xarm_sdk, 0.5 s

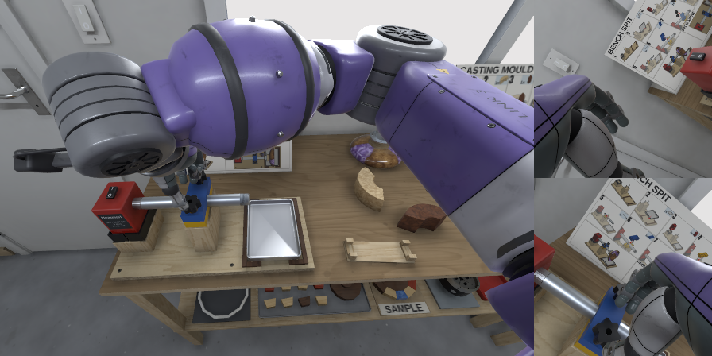R 446 8 211, 1 0 -100, 96 -27 0, 43, tips 15 18 125, 24 75 125, 6 76 125, -10 40 66. L 516 329 253, 41 9 -91, -71 66 -26, 53, tips 15 -13 124, 21 -81 126, 4 -81 125, -12 -81 122. Base. Head -22 45. Camera 162 -30 493, 65 -26 -71, -37 -93 0
right.set_servo_cartesian([446.0, 7.7, 211.1, 179.8, -0.2, 74.1])
right.set_gripper_position(377)
right.move_thumb(14.8, 17.9, 124.6)
right.move_index(23.6, 75.3, 124.9)
right.move_middle(6.2, 75.7, 125.4)
right.move_ring(-10.0, 40.3, 65.9)
left.set_servo_cartesian([516.5, 329.3, 253.2, -164.2, 19.4, -127.7])
left.set_gripper_position(470)
left.move_thumb(15.0, -12.7, 124.3)
left.move_index(21.4, -80.7, 125.6)
left.move_middle(4.0, -80.9, 125.0)
left.move_ring(-12.2, -81.1, 122.1)
base.move(0.0, 0.0, 0.0)
head.move(-21.6, 45.4)

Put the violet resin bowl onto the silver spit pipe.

right.set_servo_cartesian([467.1, -22.1, 215.2, 180.1, -3.0, 71.3])
right.set_gripper_position(582)
right.move_thumb(14.8, 3.9, 124.6)
right.move_index(23.6, 89.4, 125.5)
right.move_middle(6.2, 89.6, 125.4)
right.move_ring(-10.0, 40.3, 65.3)
left.set_servo_cartesian([516.6, 329.3, 253.3, -164.2, 19.4, -127.7])
left.set_gripper_position(473)
left.move_thumb(14.6, -13.2, 124.3)
left.move_index(21.4, -80.2, 125.5)
left.move_middle(4.0, -81.2, 125.0)
left.move_ring(-12.2, -80.9, 122.1)
base.move(-0.1, 0.0, 0.0)
